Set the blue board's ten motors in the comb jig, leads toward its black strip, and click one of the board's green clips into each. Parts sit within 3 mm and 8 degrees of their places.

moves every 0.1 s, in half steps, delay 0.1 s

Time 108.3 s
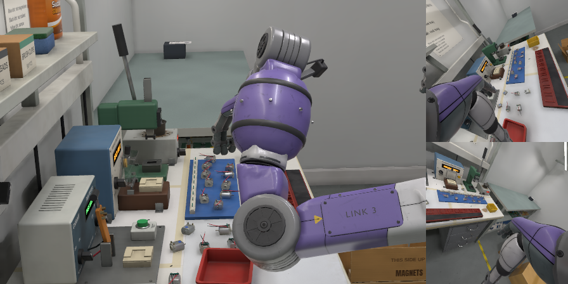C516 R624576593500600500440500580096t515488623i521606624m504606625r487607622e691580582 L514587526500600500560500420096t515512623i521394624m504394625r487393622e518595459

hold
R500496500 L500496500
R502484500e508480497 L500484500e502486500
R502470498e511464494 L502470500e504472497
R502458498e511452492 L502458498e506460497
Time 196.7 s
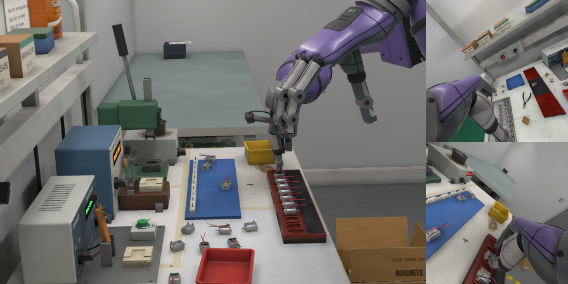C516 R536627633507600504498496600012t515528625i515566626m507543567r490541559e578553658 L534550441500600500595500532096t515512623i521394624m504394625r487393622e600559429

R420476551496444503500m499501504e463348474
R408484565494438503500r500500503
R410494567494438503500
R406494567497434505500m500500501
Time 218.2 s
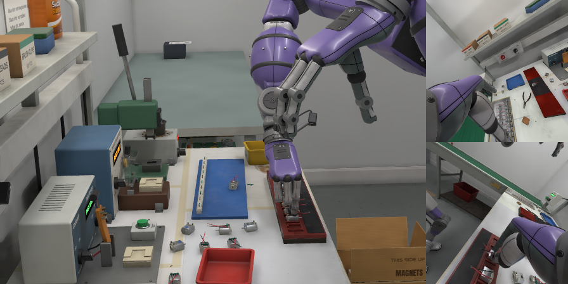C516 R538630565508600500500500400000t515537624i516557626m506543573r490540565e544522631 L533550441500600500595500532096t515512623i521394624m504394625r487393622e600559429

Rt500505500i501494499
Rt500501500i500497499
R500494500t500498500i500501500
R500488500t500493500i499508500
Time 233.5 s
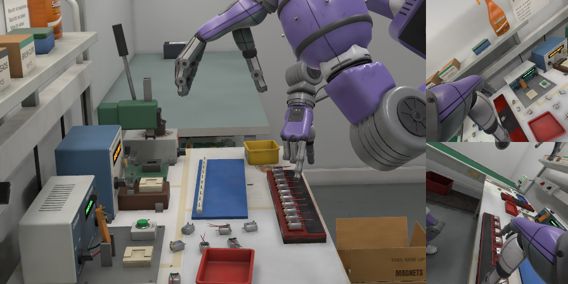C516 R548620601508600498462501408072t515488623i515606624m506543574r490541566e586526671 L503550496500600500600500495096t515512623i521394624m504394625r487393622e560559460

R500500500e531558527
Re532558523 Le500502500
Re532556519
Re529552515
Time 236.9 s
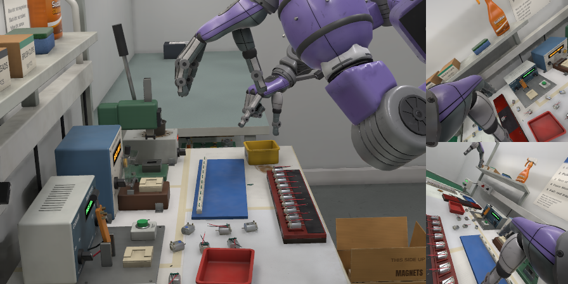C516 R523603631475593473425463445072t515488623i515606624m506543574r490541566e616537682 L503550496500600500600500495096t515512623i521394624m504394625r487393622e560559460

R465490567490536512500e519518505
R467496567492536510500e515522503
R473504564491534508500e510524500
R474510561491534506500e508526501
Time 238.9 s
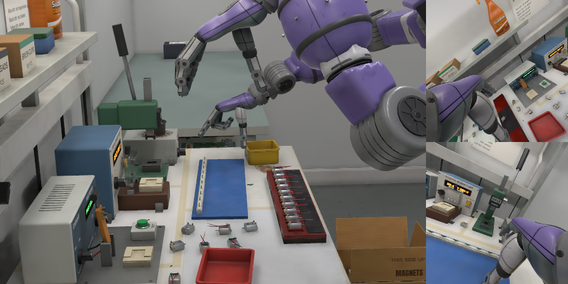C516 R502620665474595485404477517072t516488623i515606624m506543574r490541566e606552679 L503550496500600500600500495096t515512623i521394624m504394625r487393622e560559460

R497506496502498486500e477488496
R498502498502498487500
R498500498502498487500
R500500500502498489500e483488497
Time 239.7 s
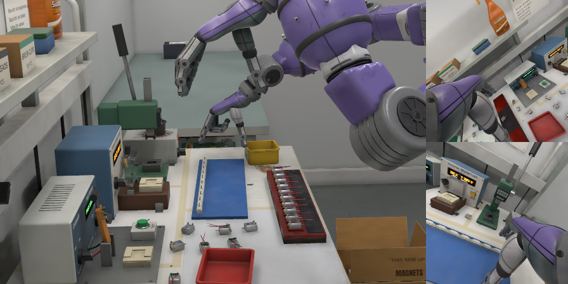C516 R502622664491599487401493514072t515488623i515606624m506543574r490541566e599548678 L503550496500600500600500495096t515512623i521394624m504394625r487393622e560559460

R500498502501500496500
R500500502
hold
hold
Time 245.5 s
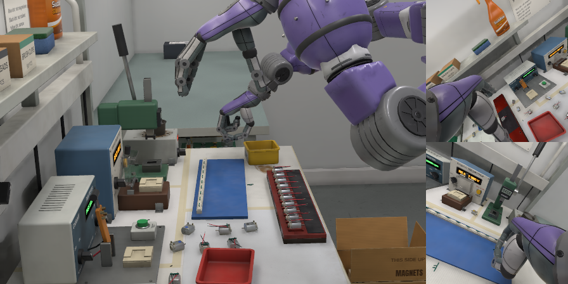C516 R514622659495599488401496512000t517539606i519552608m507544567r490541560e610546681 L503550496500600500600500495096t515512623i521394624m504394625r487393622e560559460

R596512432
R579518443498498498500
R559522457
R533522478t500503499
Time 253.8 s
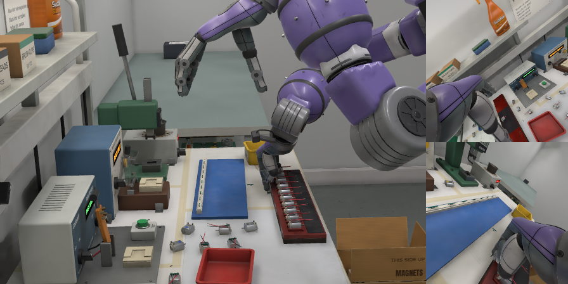C516 R529638620500600499473501596000t521544580i517548625m506544574r490540566e574569657 L503550496500600500600500495096t515512623i521394624m504394625r487393622e560559460

R496500499500500478500
R496500499499500474500
R496500501500500476500
R496500501500500480500
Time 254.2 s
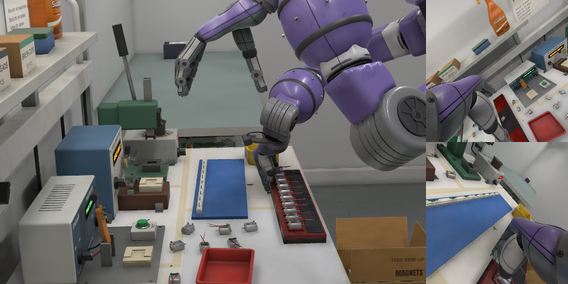C516 R529638620517599500473505596000t521544580i517548625m506544574r490540566e570569654 L503550496500600500600500495096t515512623i521394624m504394625r487393622e560559460

R498500500500500488500
hold
R500500500
hold
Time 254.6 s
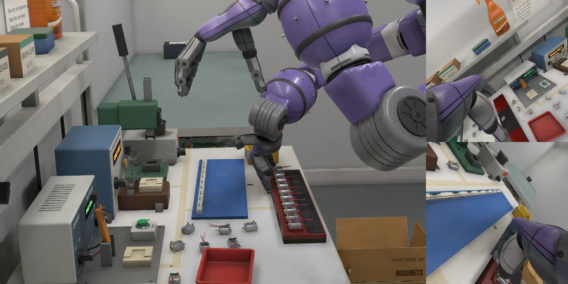C516 R529638620524597500474507596000t521544580i517548625m506544574r490540566e569569652 L503550496500600500600500495096t515512623i521394624m504394625r487393622e560559460

hold
R500502500
R498502500
R498504500
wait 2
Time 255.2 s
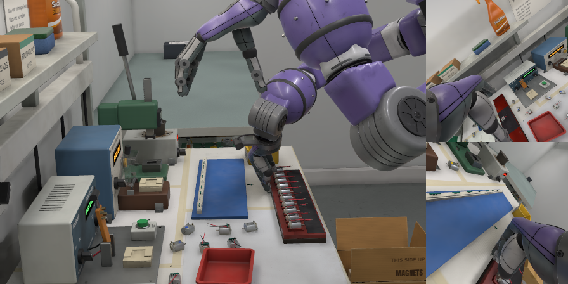C516 R529638620524597500474507596000t521544580i517548625m506544574r490540566e569569652 L503550496500600500600500495096t515512623i521394624m504394625r487393622e560559460

R500502500
hold
R500502500
R500500500
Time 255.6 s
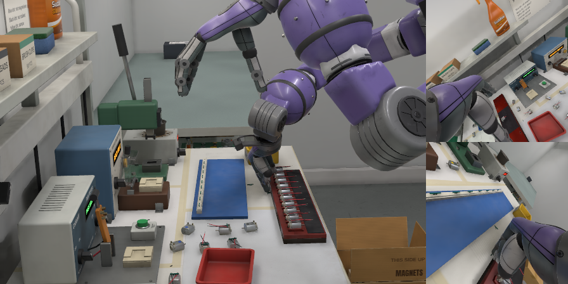C516 R529639620524597500474507596000t521544580i517548625m506544574r490540566e569570652 L503550496500600500600500495096t515512623i521394624m504394625r487393622e560559460

hold
hold
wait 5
R500502502
R501502506
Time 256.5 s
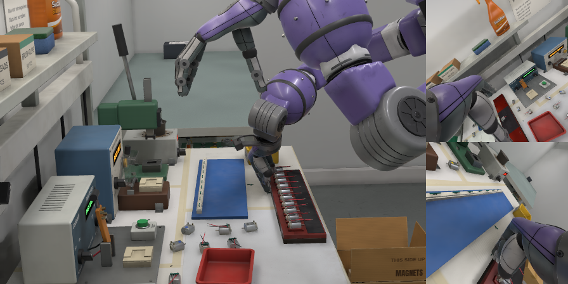C516 R529638620524597500474507596000t521544580i517548625m506544574r490540566e569570652 L503550496500600500600500495096t515512623i521394624m504394625r487393622e560559460

R499502508
R500502510
R500502510
R500502510i500502501
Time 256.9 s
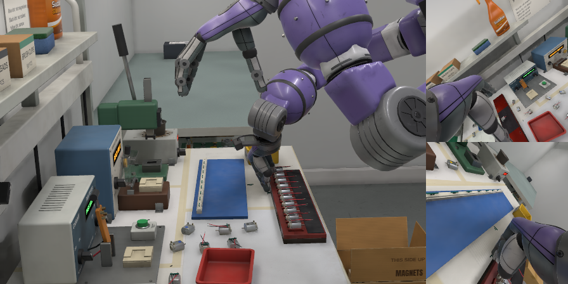C516 R529639622524597500474507596000t521544580i517546624m506544574r490540566e569569653 L503550496500600500600500495096t515512623i521394624m504394625r487393622e560559460

R499502508
R500502510i500503501
R500500510i499503501
R500500510i499504501
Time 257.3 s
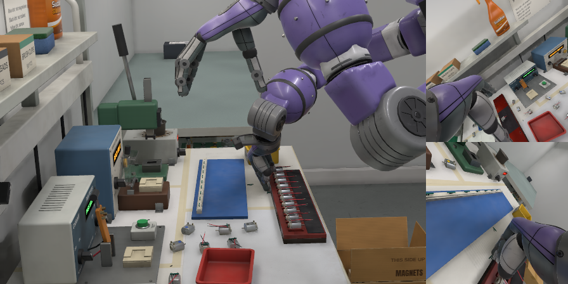C516 R528639624524597500474507596000t521544580i518546624m506544574r490540566e571569654 L503550496500600500600500495096t515512623i521394624m504394625r487393622e560559460

R500502510
R499502508
R499500508i499504501
R499500506
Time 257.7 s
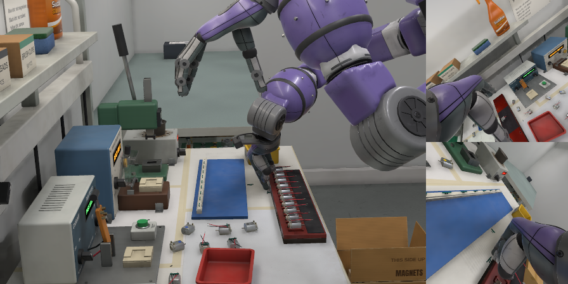C516 R528639626524597500474507596000t521544580i517546624m506544574r490540566e571569655 L503550496500600500600500495096t515512623i521394624m504394625r487393622e560559460

R499502504i499505502
hold
hold
R498494500
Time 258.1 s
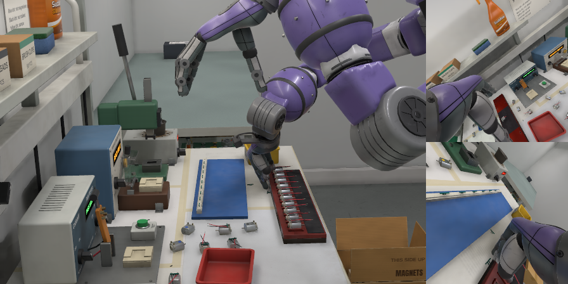C516 R528639626524597500474507596000t521544580i517547624m506544574r490540566e571569655 L503550496500600500600500495096t515512623i521394624m504394625r487393622e560559460

R498486500
R496472501i500501500
R496464501500498500500i500498499
R498468498502488502500i500497499
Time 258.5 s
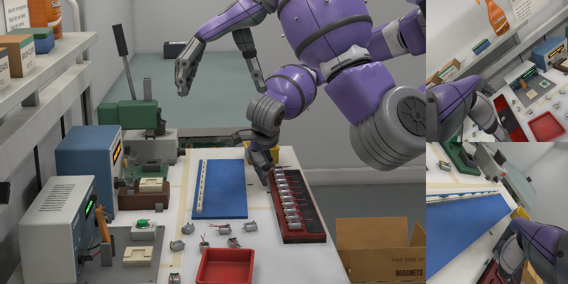C516 R528636626524597500474507596000t521544580i517551625m506544574r490540566e571567656 L503550496500600500600500495096t515512623i521394624m504394625r487393622e560559460

R501478494503474506500i500498500
R505488491506452511500
R506492489507434515500e526480532
R506496487503424520500e537478540
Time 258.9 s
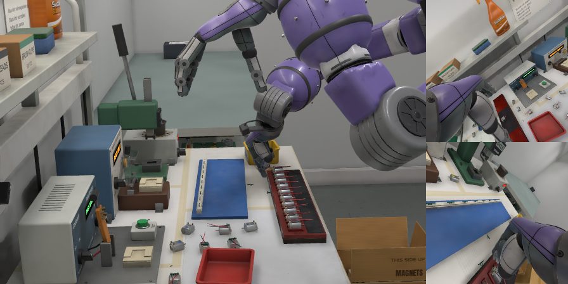C516 R528631625518598508450502587000t521544580i517547624m506544574r490540566e574564660 L502550496500600500600500495096t515512623i521394624m504394625r487393622e560559460

R506498489501422520500e551478546
R508502490498420521500e566480551
R507502493495420519500e576476554
R507502493491422518500e584474550
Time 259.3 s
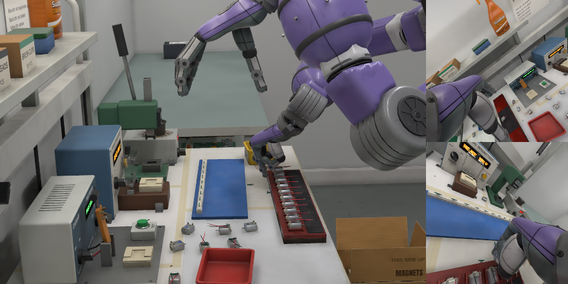C516 R528630624499599513415492553000t521544580i517547624m506544574r490540566e583560668 L503550496500600500600500495096t515512623i521394624m504394625r487393622e560559460

R505500493489426518500e585472544
R506504497490440514500
R506504499494460509500
R502502500495482505500
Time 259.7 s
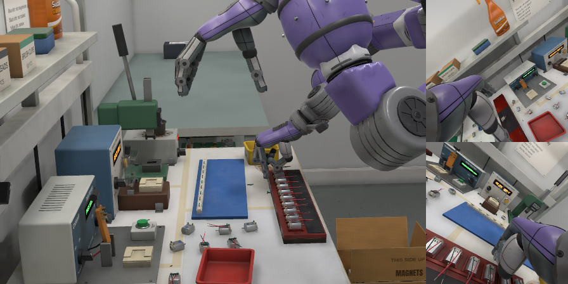C516 R529631622483598503402483503000t521544580i517547624m506544574r490540566e600555677 L503550496500600500600500495096t515512623i521394624m504394625r487393622e560559460

R500502500
hold
hold
Rt501502501
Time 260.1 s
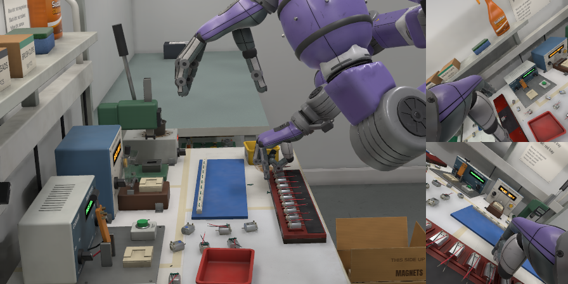C516 R529631621481598500402481498000t521544580i517547624m506544574r490540566e601555678 L503550496500600500600500495096t515512623i521394624m504394625r487393622e560559460

hold
Rt501502501
Rt501502501
Rt501499503
Rt501502501
Rt501499503
Rt501498503
hold
Rt501498503
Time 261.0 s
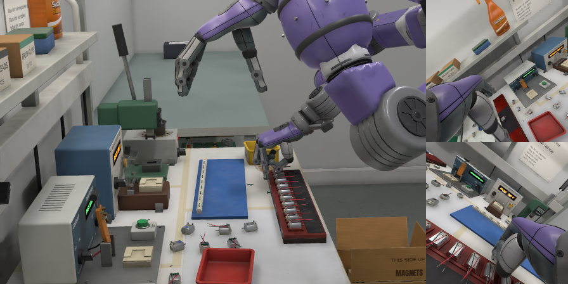C516 R529631621481598500402481498000t524543584i517547624m506544574r490540566e601555678 L503550496500600500600500495096t515512623i521394624m504394625r487393622e560559460

Rt501499503
hold
Rt508495512
R500502500t508495512
R500504500t509494511
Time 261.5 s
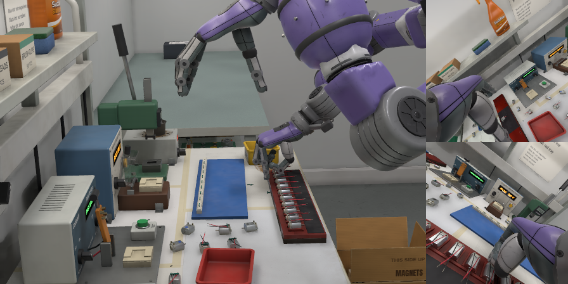C516 R529631621481598500402481498000t528540593i517547624m506544574r490540566e601555678 L503550496500600500600500495096t515512623i521394624m504394625r487393622e560559460

Rt510492510
Rt511491509
Rt511489508
Rt512488506
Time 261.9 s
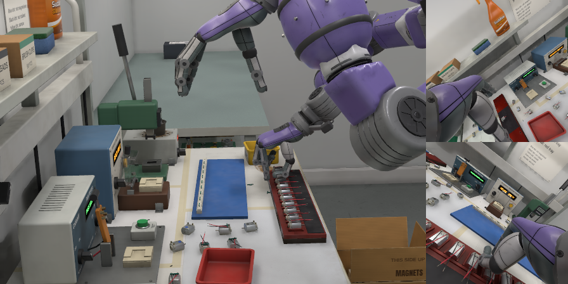C516 R529631621481598500402481498002t543528608i517546624m506544574r490540566e601555678 L503550496500600500600500495096t515512623i521394624m504394625r487393622e560559460

Rt507488506
Rt508496505
Rt507489504
Rt507485503
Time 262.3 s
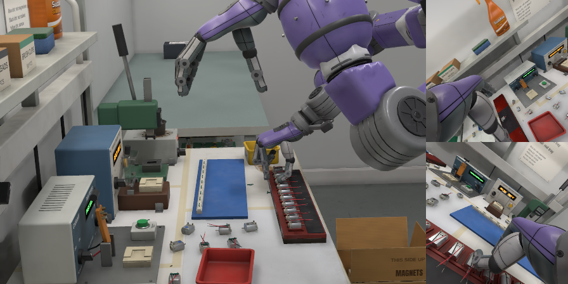C516 R529631622481598500402481499010t552521613i517546624m506544574r490540566e601555678 L503550496500600500600500495096t515512623i521394624m504394625r487393622e560559460

Rt506479501
Rt506478500
Rt506478499
Rt505480497
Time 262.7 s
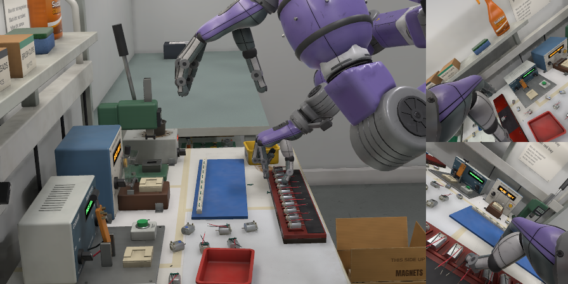C516 R529631621482598499402482499027t561503615i517546624m506544574r490540566e601554678 L503550496500600500600500495096t515512623i521394624m504394625r487393622e560559460

Rt504482496
Rt504483494
Rt503484492
Rt504490493
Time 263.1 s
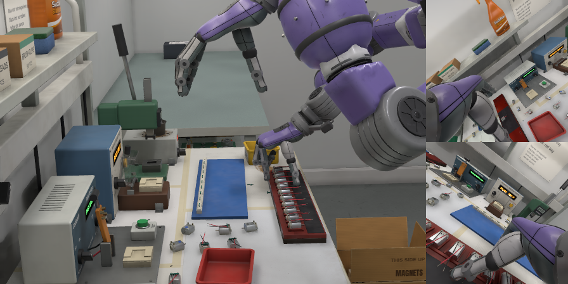C516 R529632621481598500402481499049t566481609i517546624m506544574r490540566e601555678 L503550496500600500600500495096t515512623i521394624m504394625r487393622e560559460

Rt507497494
hold
Rt510511500
Rt508518503
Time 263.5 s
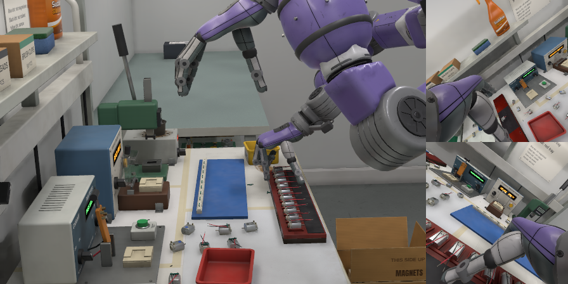C516 R529631621481598500402481498055t573476602i517546624m506544574r490540566e601555678 L503550496500600500600500495096t515512623i521394624m504394625r487393622e560559460

Rt508519501
Rt509519497
Rt508511495
Rt507502494
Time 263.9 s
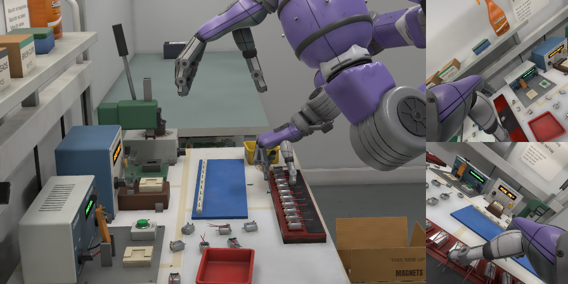C516 R529631621481598500402481498031t586500602i517546624m506544574r490540566e601555678 L503550496500600500600500495096t515512623i521394624m504394625r487393622e560559460

Rt505500496
Rt504504497
Rt504507497
Rt504506496
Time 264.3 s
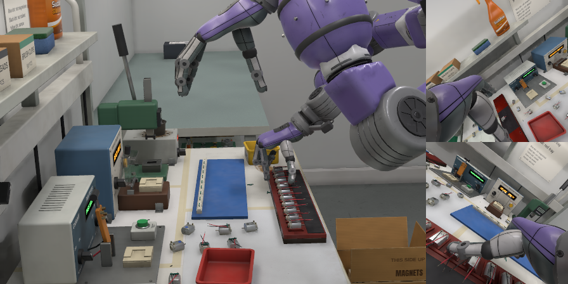C516 R529631621481598500402481498026t593505596i517546624m506544574r490540566e601555678 L503550496500600500600500495096t515512623i521394624m504394625r487393622e560559460

hold
Rt503502497
Rt499500500
Rt505502495
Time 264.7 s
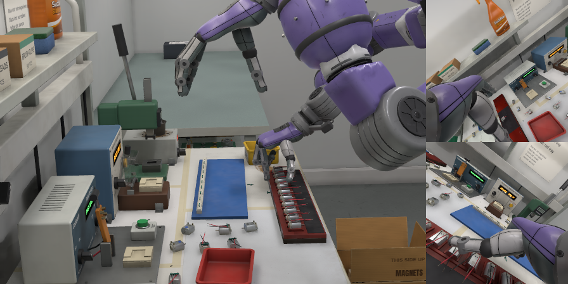C516 R529631621481598500402481498022t597508593i517546624m506544574r490540566e601555678 L503550496500600500600500495096t515512623i521394624m504394625r487393622e560559460

Rt507503492
Rt507503492
Rt507504491
Rt506504491
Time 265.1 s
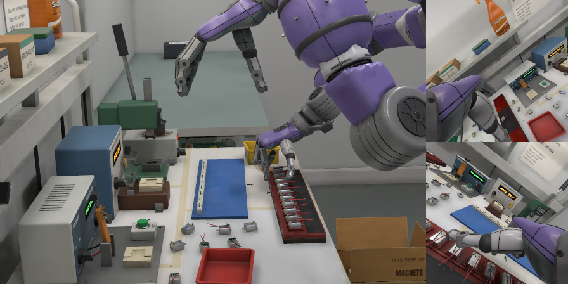C516 R529631621481598500402481498019t603511585i517546624m506544574r490540566e601555678 L503550496500600500600500495096t515512623i521394624m504394625r487393622e560559460

Rt506504491
Rt505504491
Rt505504490
Rt505505490
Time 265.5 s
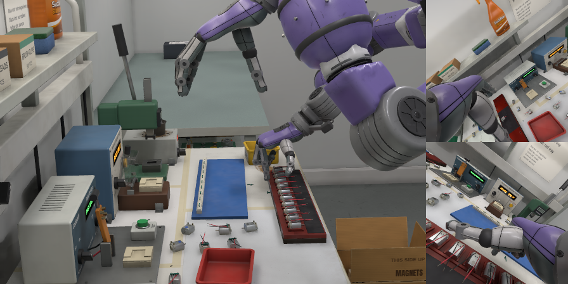C516 R529631621481598500402481498013t612518571i517546624m506544574r490540566e601555678 L503550496500600500600500495096t515512623i521394624m504394625r487393622e560559460

Rt504505490
Rt504505490
Rt503505490
R500502500t503505490
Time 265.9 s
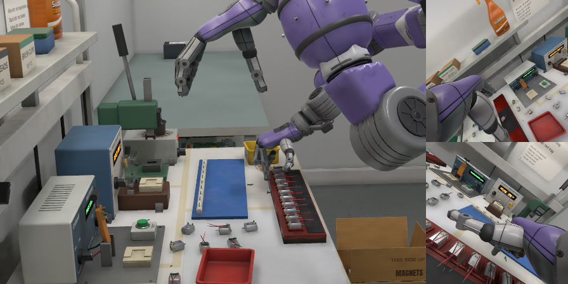C516 R529631621481598500402481498007t617523559i517546624m506544574r490540566e601555678 L503550496500600500600500495096t515512623i521394624m504394625r487393622e560559460

R500506500t502505490
R498514500t502504492
R498520500
R500522500
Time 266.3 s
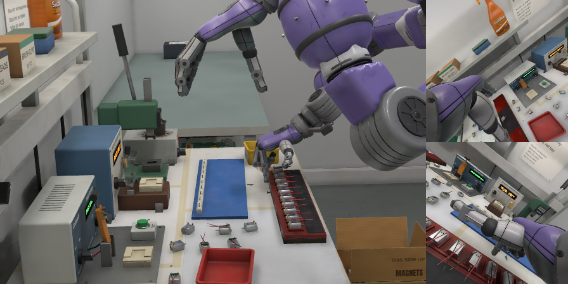C516 R529634622481598500402481498001t620529547i517546624m506544574r490540566e600556677 L503550496500600500600500495096t515512623i521394624m504394625r487393622e560559460

R502520500t500501499
R502516500
R502512500
R500508500
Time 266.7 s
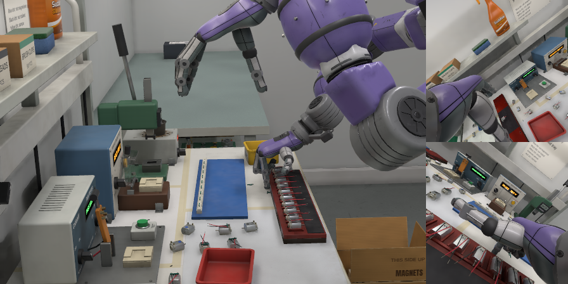C516 R529637622481598500402481498000t620531546i517546624m506544574r490540566e599558677 L503550496500600500600500495096t515512623i521394624m504394625r487393622e560559460

hold
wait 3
R500502500
hold
R502502500
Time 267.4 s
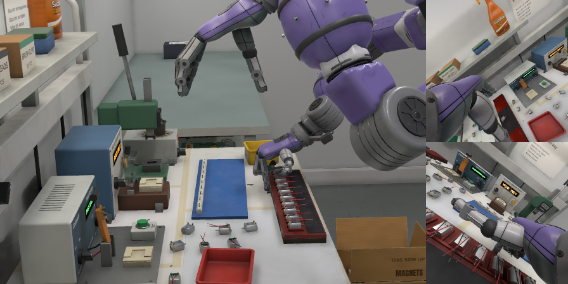C516 R529638622481598500402481498000t620530546i517546624m506544574r490540566e599558676 L503550496500600500600500495096t515512623i521394624m504394625r487393622e560559460

R502502500
hold
R500504500
hold
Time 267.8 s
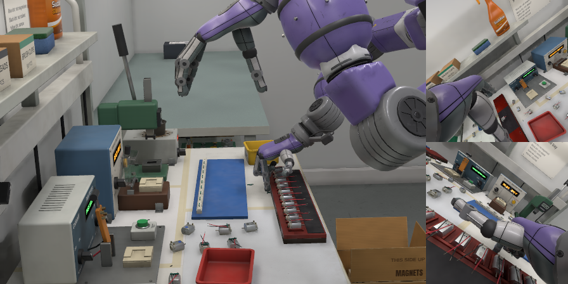C516 R529638622481598500402481498000t620530546i517546624m506544574r490540566e599558676 L503550496500600500600500495096t515512623i521394624m504394625r487393622e560559460

hold
R500502500
hold
R500502500t500500499
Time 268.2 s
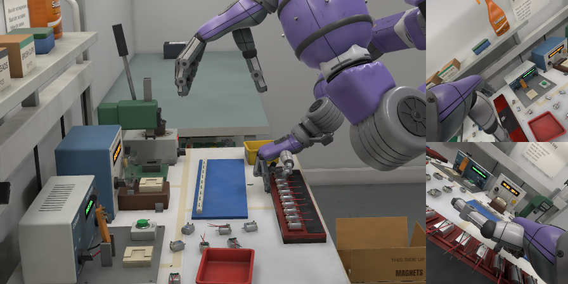C516 R529639622481598500402481498000t620530546i517546624m506544574r490540566e599558676 L503550496500600500600500495096t515512623i521394624m504394625r487393622e560559460

R500502500
R500504500t500501498
R500500500t500501498
Rt500501498
Rt500501498
Rt500502498
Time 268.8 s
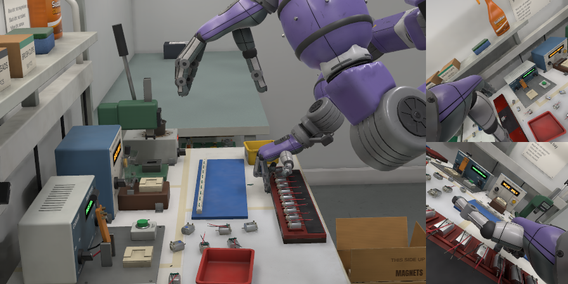C516 R529639622481598500402481498000t620532542i517546624m506544574r490540566e599558676 L503550496500600500600500495096t515512623i521394624m504394625r487393622e560559460

Rt500502498
Rt500501498
Rt500501498
R500500502
R499502504
R499502508
R498502511
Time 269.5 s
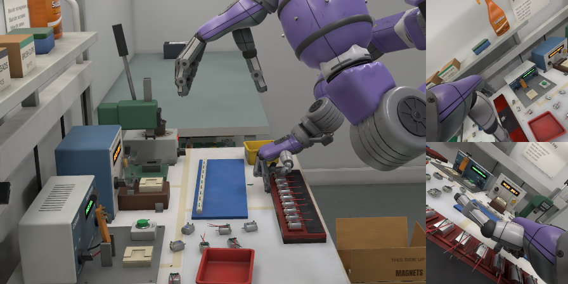C516 R529639622481598500402481498000t620534539i517546624m506544574r490540566e599558676 L503550496500600500600500495096t515512623i521394624m504394625r487393622e560559460

R498502511
R497502509
R500502510
R498502511
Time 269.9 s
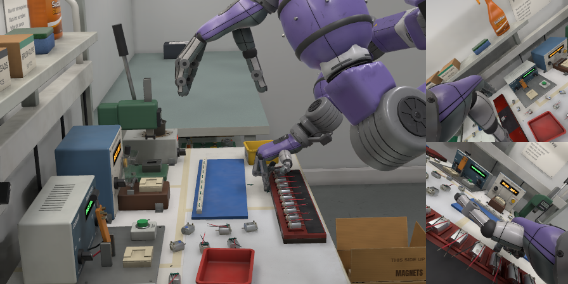C516 R529639624481598500402481498000t620534539i518546624m506544574r490540566e600558677 L503550496500600500600500495096t515512623i521394624m504394625r487393622e560559460

R498502511
R497502509
R499502508
R498502511
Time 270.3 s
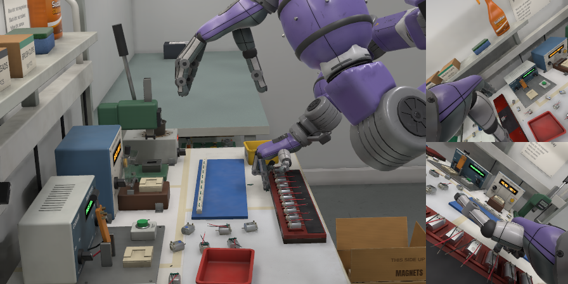C516 R528639626481598500402481498000t620534539i518545624m506544574r490540566e601557677 L503550496500600500600500495096t515512623i521394624m504394625r487393622e560559460

R498502511
R499502508
R499502506
hold
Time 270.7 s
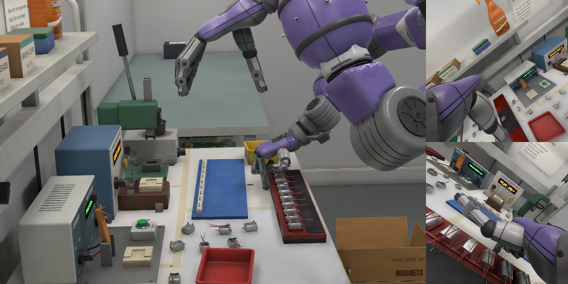C516 R528639627481598500402481498000t620534539i518545624m506544574r490540566e602557678 L503550496500600500600500495096t515512623i521394624m504394625r487393622e560559460

hold
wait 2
R501502504
R499502508
R500502512
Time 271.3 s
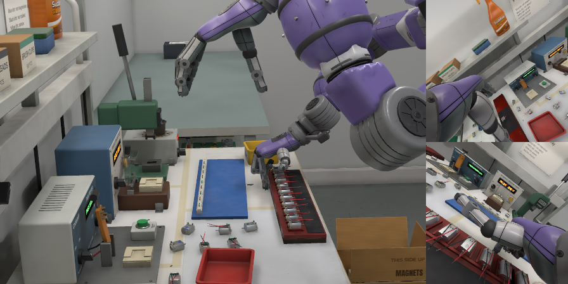C516 R528639628481598500402481498000t620534539i518545624m506544574r490540566e603556678 L503550496500600500600500495096t515512623i521394624m504394625r487393622e560559460

R498502514
R498502514
R499502516
R499502516
